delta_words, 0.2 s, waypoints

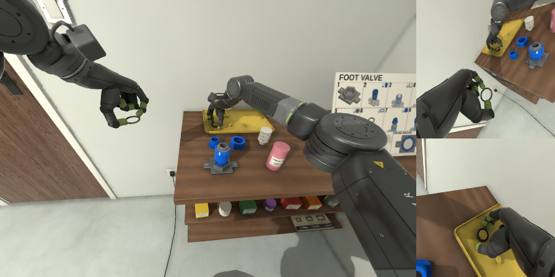R 46 339 555, 0 100 0, -53 0 85, 45, tips 15 17 124, 24 77 126, 6 77 126, -10 40 66, -21 39 60. L -182 185 300, 0 100 -1, -38 -1 -92, 18, tips 17 -24 106, 17 -69 108, 6 -44 67, -10 -42 59, -22 -40 54. Base. Head -8 22. Camera 1199, 2 61 79, 100 -4 0

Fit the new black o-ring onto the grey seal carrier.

R right 0 tipaway 0 open 1t500500500i500500500m500501500r501500500l500499500 L left 1 close 4t500498499i501504498m500500500r500500500l500500500
